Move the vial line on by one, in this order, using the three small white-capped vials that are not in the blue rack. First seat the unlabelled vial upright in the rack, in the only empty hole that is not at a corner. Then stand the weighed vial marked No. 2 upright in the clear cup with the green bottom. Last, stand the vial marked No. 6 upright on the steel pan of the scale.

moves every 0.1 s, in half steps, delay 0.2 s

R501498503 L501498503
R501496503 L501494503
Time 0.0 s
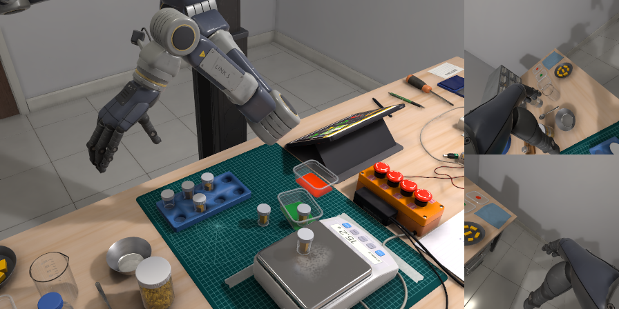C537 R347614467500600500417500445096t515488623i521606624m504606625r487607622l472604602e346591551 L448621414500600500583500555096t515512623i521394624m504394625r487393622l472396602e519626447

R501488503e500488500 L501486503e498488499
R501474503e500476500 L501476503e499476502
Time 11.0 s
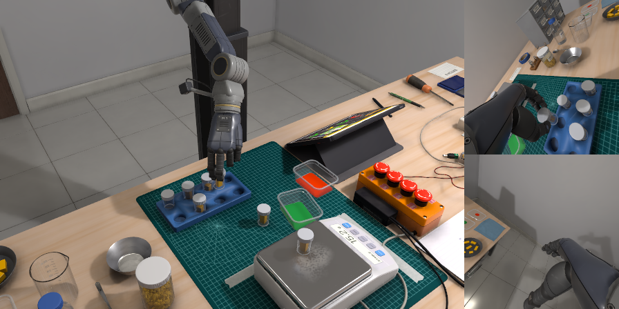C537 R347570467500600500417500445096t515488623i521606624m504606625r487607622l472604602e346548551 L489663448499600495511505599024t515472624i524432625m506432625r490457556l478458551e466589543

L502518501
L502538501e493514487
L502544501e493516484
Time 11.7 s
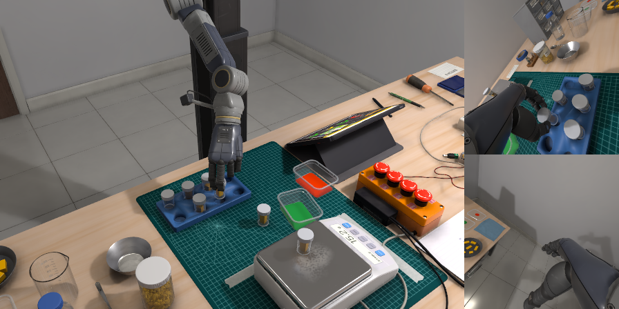C537 R347571467500600501417500445096t515488623i521606624m504606625r487607622l472604602e346548551 L489673448499600495511505599024t515472624i524432625m506432625r490457556l478458551e466592540

L502512501
L502512501
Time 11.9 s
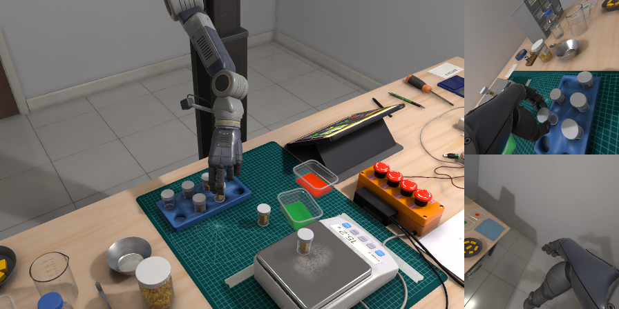C537 R347570467500600500417500445096t515488623i521606624m504606625r487607622l472604602e346548551 L489674448499600495511505599024t515472624i524432625m506432625r490457556l478458551e466593540

L502512501
hold
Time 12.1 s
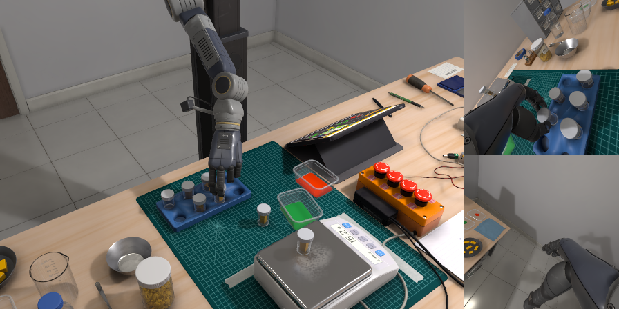C537 R347570467500600500417500445096t515488623i521606624m504606625r487607622l472604602e346548551 L489676448499600495511505599024t515472624i524432625m506432625r490457556l478458551e467593540

L501502503
L501500503
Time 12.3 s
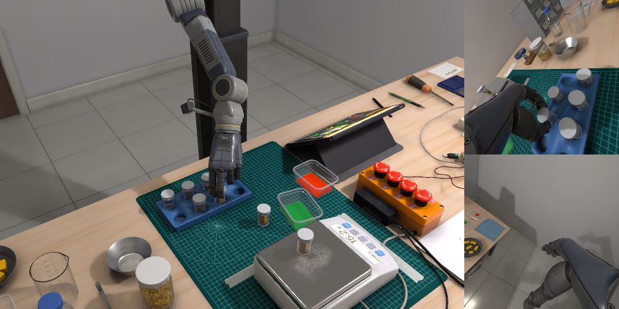C537 R347570467500600500417500445096t515488623i521606624m504606625r487607622l472604602e346548551 L489677448499600495511505599024t515472624i524432625m506432625r490457556l478458551e467594539

hold
hold
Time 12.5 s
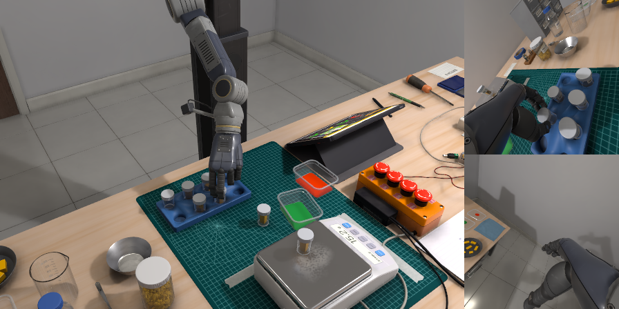C537 R347570467500600500417500445096t515488623i521606624m504606625r487607622l472604602e346548551 L489677448499600495511505599024t515472624i524432625m506432625r490457556l478458551e467593539

Lt501493498i500504499m500504498
Lt500498500i500501500m500501500
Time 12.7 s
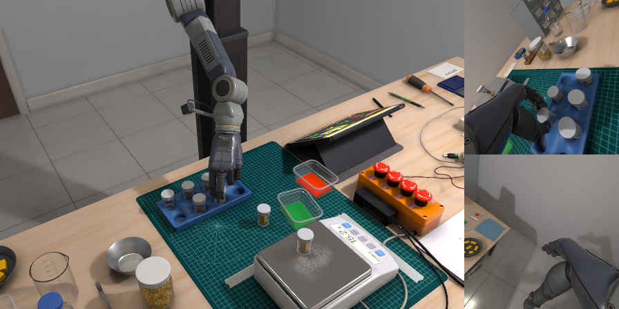C537 R347570467500600500417500445096t515488623i521606624m504606625r487607622l472604602e346548551 L489677448499600495511505599024t515472624i524432625m506432625r490457556l478458551e467593539

Lt500501500i500499500m500499500
Lt500502500i500497500m500497500
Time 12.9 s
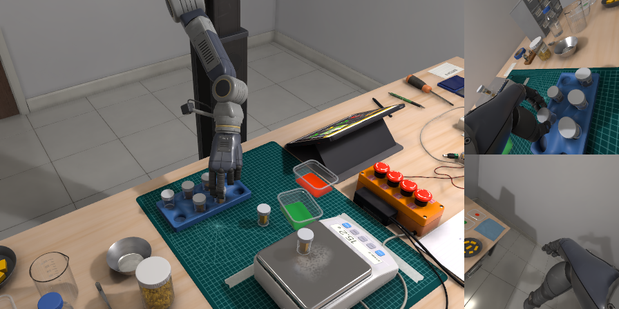C537 R347570467500600500417500445096t515488623i521606624m504606625r487607622l472604602e346548551 L489677448499600495511505599025t515472624i524432625m506432624r490457556l478458551e467593539

Lt500503500i500496500m500496500
Lt500503500i500496500m500496500
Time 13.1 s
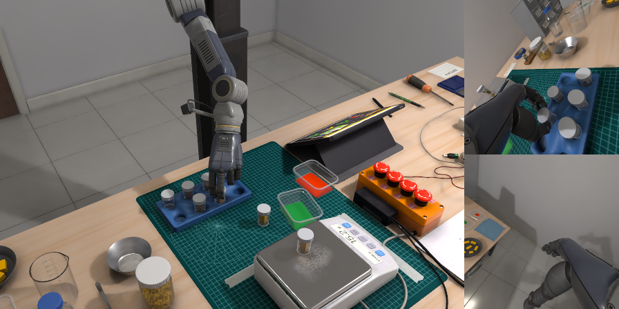C537 R347570467500600500417500445096t515488623i521606624m504606625r487607622l472604602e346548551 L489677448499600495511505599027t515474624i524431625m506431625r490457556l478458551e467593539

Lt500504500i500498500m500498500r500501502l500501501
Li500499500r500502504l500502504
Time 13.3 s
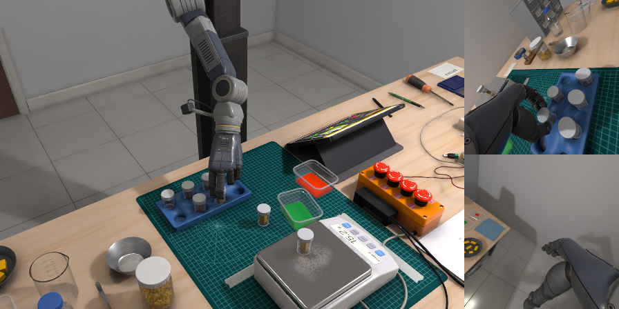C537 R347570467500600500417500445096t515488623i521606624m504606625r487607622l472604602e346548551 L489677448499600495511505599031t515475624i524429625m506429625r490457556l478458551e467593539

L502494501t500503500r500501503l501503504
L503478499m500499500r500501506l501502505
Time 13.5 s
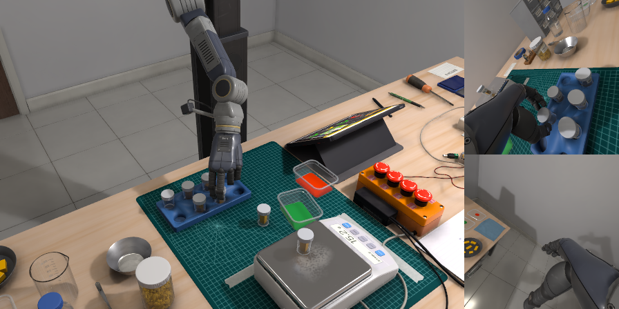C537 R347570467500600500417500445096t515488623i521606624m504606625r487607622l472604602e346548551 L489677448499600495511505599034t515477624i524428625m506427625r490458557l478458551e467593539

L507460495500498500500t500505500i500495500m500495501r500501505l501500503
L513444484500496500500t500505500r500500504l500500503
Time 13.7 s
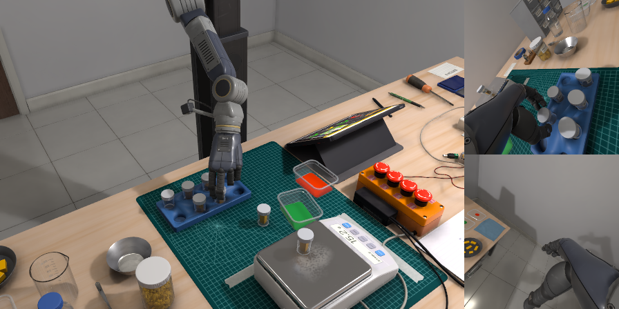C537 R347570467500600500417500445096t515488623i521606624m504606625r487607622l472604602e346548551 L489676448499600495511505599036t515478624i524427625m506428625r490459559l478460554e467593540

L523434471r500500502l500500503
L539436453500498500500r500500502l500500502e496532461
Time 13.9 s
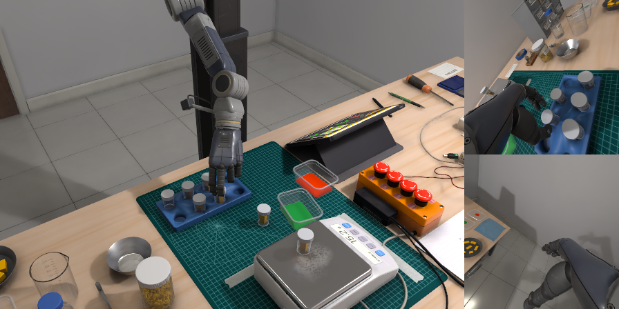C537 R347570467500600500417500445096t515488623i521606624m504606625r487607622l472604602e346548551 L490671447500600495510505599041t515481624i524425625m506425625r490459563l479461557e465593540

L551446437502498501500
L558460427502496501500l501500501
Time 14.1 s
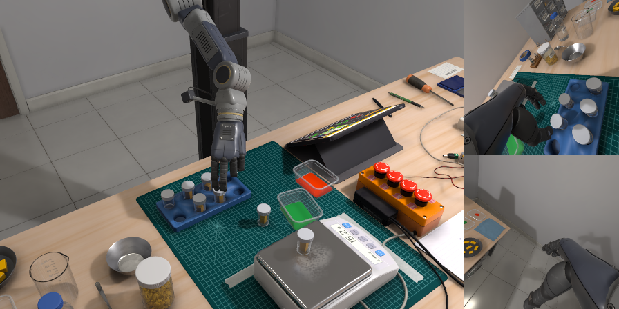C537 R347570467500600500417500445096t515488623i521606624m504606625r487607622l472604602e346548551 L493663444500600495509505599045t515483624i524423625m506423625r490459564l478461558e465596536

L560470424
L562474425500498500500
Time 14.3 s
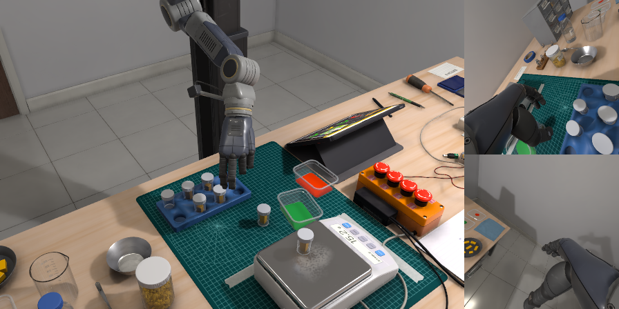C537 R347570467500600500417500445096t515488623i521606624m504606625r487607622l472604602e346548551 L499658436500600495508505600046t515484624i524423625m506423625r490459565l478461559e467602528

L562476425500498500500
L562476425500498500500
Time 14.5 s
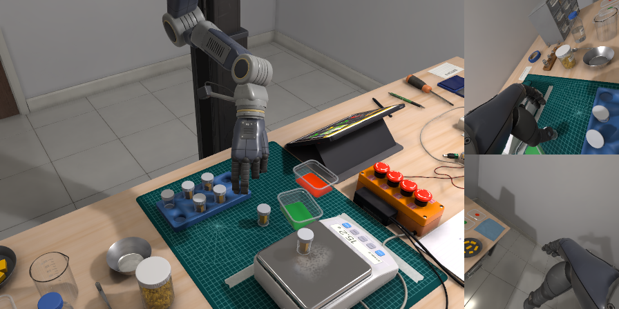C537 R347570467500600500417500445096t515488623i521606624m504606625r487607622l472604602e346548551 L506655427499600495507505600046t515484624i524423625m506423625r490459566l479461559e469608516

L561476422501498498500
L561478422501496498500
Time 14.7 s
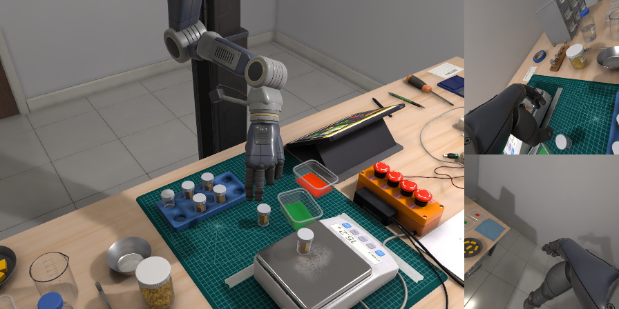C537 R347570467500600500417500445096t515488623i521606624m504606625r487607622l472604602e346548551 L513653419499600496506505600046t515484624i524423625m506423625r490459566l479461560e470612502

L559480425
L555484434
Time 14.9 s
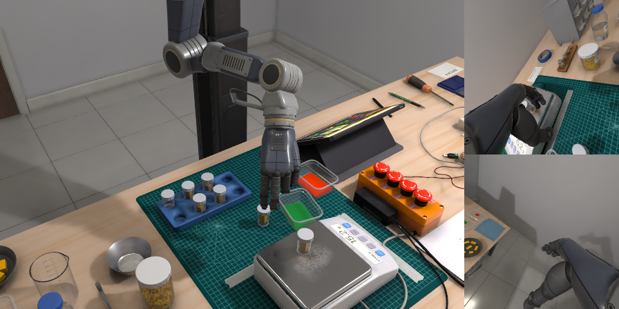C537 R347570467500600500417500445096t515488623i521606624m504606625r487607622l472604602e346548551 L519650410499600496505504600046t515484624i524423625m506423625r490459566l479461560e471613487

L546490445501498498500e524486424
L535500462501496498500
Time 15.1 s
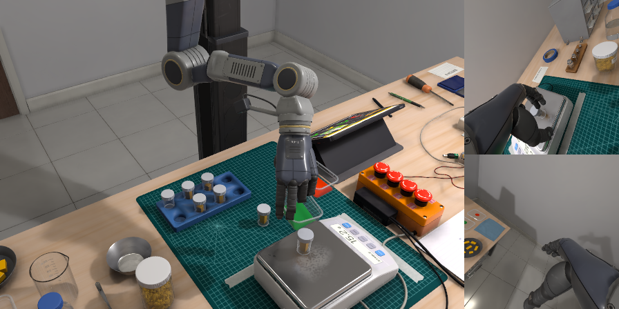C537 R347571466500600501417500445096t515488623i521606624m504606625r487607622l472604602e346548551 L526648402499600496505504600046t515484624i524423625m506423625r490459566l479461560e473612474

L521506478498496499500
L509504491
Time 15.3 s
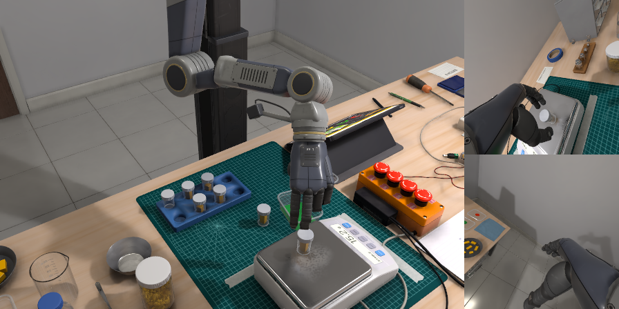C537 R347570466500600501417500445096t515488623i521606624m504606625r487607622l472604602e346548551 L531648396499600497504503600046t515484624i524423625m506423625r490459566l479461560e476611468

hold
hold
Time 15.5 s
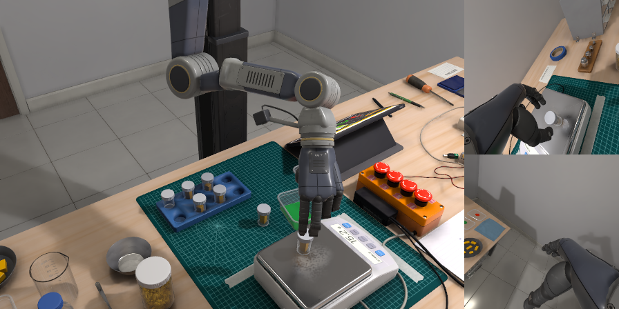C537 R347570466500600501417500445096t515488623i521606624m504606625r487607622l472604602e346548551 L532649394499600497503503600046t515484624i524423625m506423625r490459566l479461560e477610467

hold
L502518501
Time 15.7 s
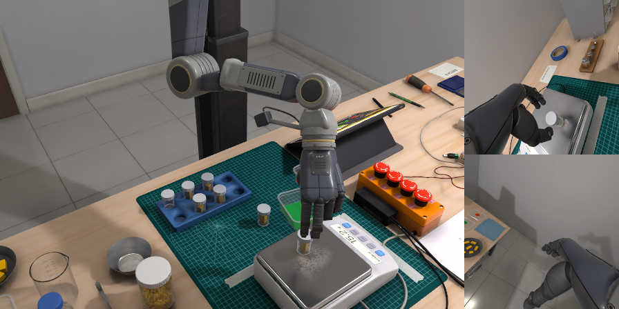C537 R347570467500600501417500445096t515488623i521606624m504606625r487607622l472604602e346548551 L533649394500600496502504600046t515484624i524423625m506423625r490459566l479461560e477610467

L502538501t500496500i500504500m500504500
L501540503t500488500i500512500m500512500
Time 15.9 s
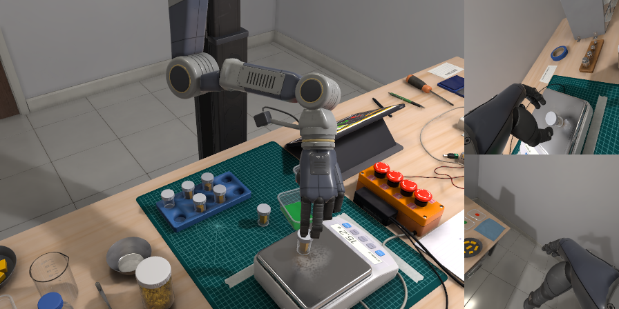C537 R347571467500600501417500445096t515488623i521606624m504606625r487607622l472604602e346548551 L533649394500600496503504600046t515484624i524423625m506423625r490459566l479461560e476610467

L501532503m500512500
L501518503t500490500i500507500m500506500
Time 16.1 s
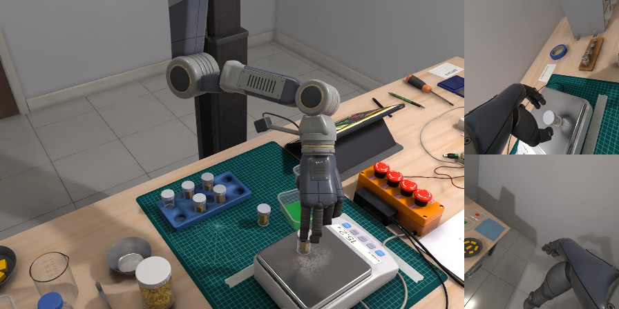C537 R347571466500600501417500445096t515488623i521606624m504606625r487607622l472604602e346548551 L533654394500600496503504600043t515482624i524424625m506425626r490459566l479461560e476610468

Lt500501500
Lt501497499i499502499m500503499
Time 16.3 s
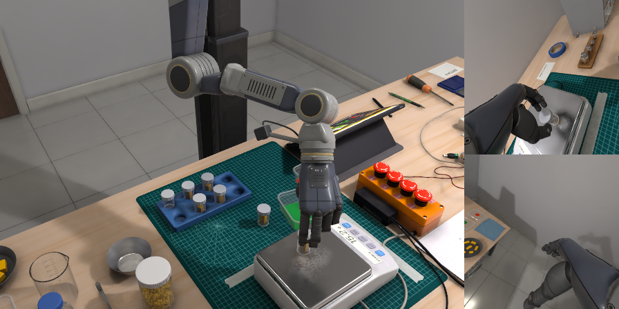C537 R347570466500600501417500445096t515488623i521606624m504606625r487607622l472604602e346548551 L533658394500600496503504600027t515474624i524432625m506433626r490459566l479461560e476610468

Lt501492498i499505499m500506498r500500497l500500498
Lt502487496i499507498m500507497
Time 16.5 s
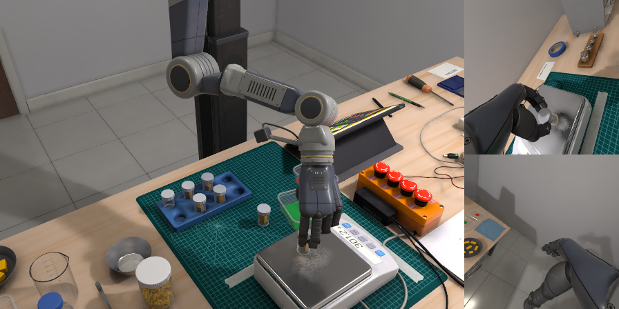C537 R347570467500600501417500445096t515488623i521606624m504606625r487607622l472604602e346548551 L533658394500600496502504600027t515475624i524432626m506432626r490459566l479461560e476611468

Lt501487497r500500497l501500497
L501498503t501487497i499507499m500507498r500500497l501499497
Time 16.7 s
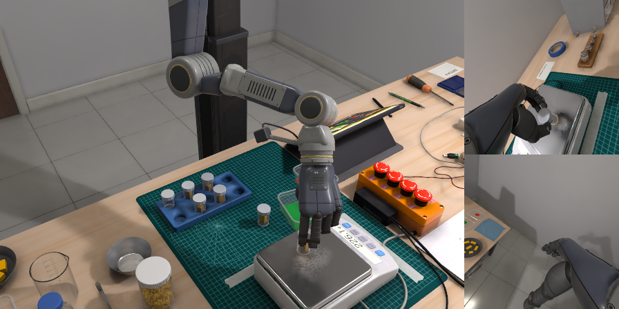C537 R347571467500600501417500445096t515488623i521606624m504606625r487607622l472604602e346548551 L533658394500600496502504600026t515474624i524433625m506434625r490459564l479461559e476611468

L501486507
L501472514r500500497l500500498
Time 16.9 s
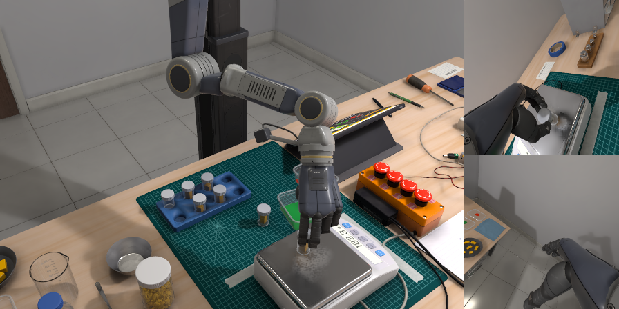C537 R347571466500600501417500445096t515488623i521606624m504606625r487607622l472604602e346548551 L533658394500600496502504600025t515473624i524434625m506434625r490460563l479461557e476611468

L504468534i499507498r500500497l500500498
L508470557
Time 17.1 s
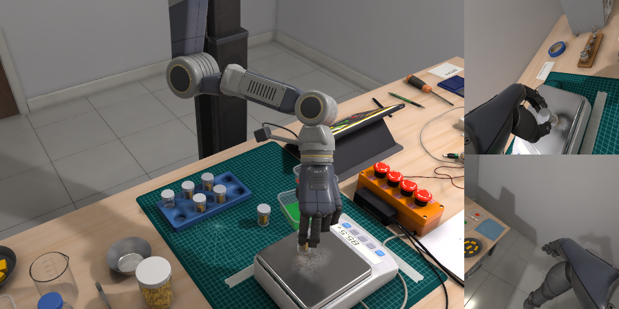C537 R347571466500600501417500445096t515488623i521606624m504606625r487607622l472604602e346548551 L533656395500600496502504600025t515474624i524434626m506434625r490459561l479460555e476611469

L509480578500494500500r500499497l500499498
L509492592500488500500
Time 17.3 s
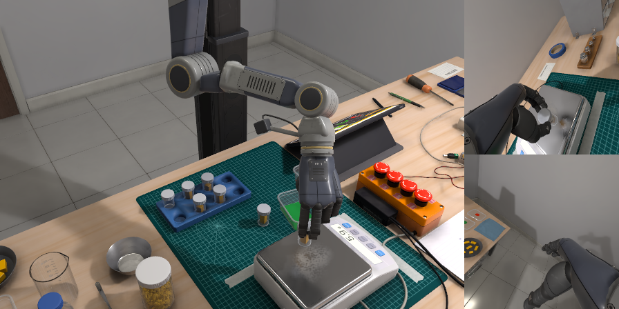C537 R347571466500600501417500445096t515488623i521606624m504606625r487607622l472604602e346548551 L533653399500600496503504600024t515474624i524434625m506434625r490460559l479460554e475612472

L510502597500482500500
L510510597500476500500r499499499l500499498
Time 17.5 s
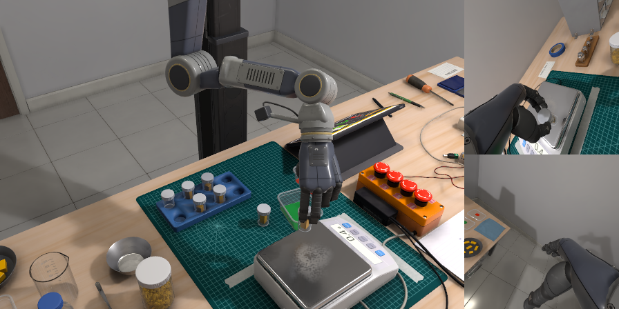C537 R347570466500600501417500445096t515488623i521606624m504606625r487607622l472604602e346548551 L534651408500600496499504600024t515474624i524434625m506434625r490459558l479460553e473613479

L510520594501474503500t501489497i499505498m500505498
L509530587501474503500t500491498i499504499m500504499
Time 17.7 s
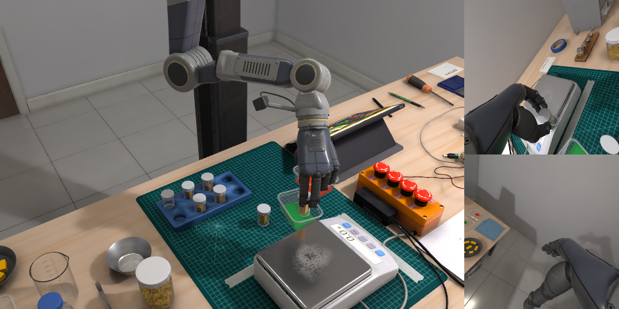C537 R347570467500600501417500445096t515488623i521606624m504606625r487607622l472604602e346548551 L535652419501600496491504600024t515474624i524434625m506434625r490459557l479459552e471613489

L510542569500474500500r500499499
L507548550500476500500
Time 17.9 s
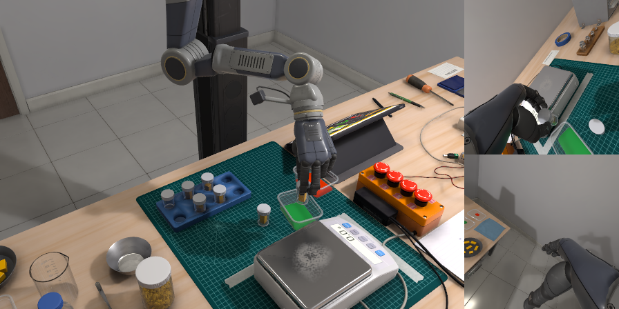C537 R347570467500600501417500445096t515488623i521606624m504606625r487607622l472604602e346548551 L536654429500600496482504598025t515474624i524434625m506434625r490458557l478458551e468613498

L502546529500480500500
L500536512500486500500
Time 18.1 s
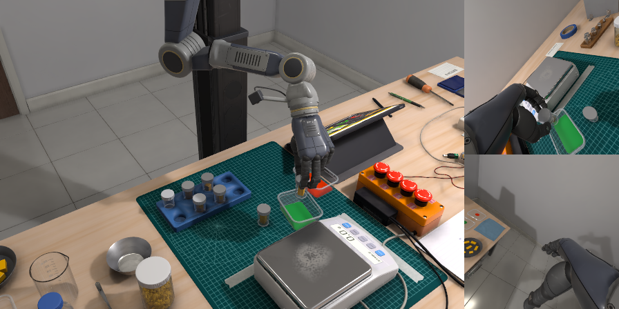C537 R347570467500600501417500445096t515488623i521606624m504606625r487607622l472604602e346548551 L537659435501600496472504596025t515474624i524434625m506434626r490458556l478458551e466611504

L501518503500492500500
L501506503
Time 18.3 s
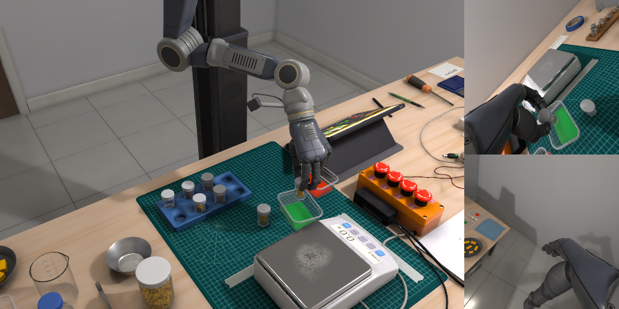C537 R347570467500600501417500445096t515488623i521606624m504606625r487607622l472604602e346548551 L537664438501600496465504594025t514474624i524434625m506434626r490457556l478458551e466611507

hold
hold
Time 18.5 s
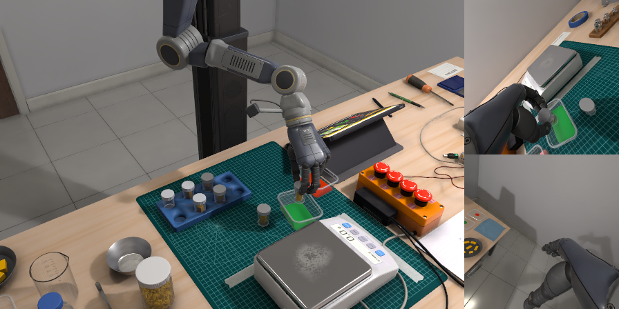C537 R347570467500600501417500445096t515488623i521606624m504606625r487607622l472604602e346548551 L537666438501600496463504593025t514474624i524434625m506434626r490457556l478458551e466611507

L502514501
L501532498
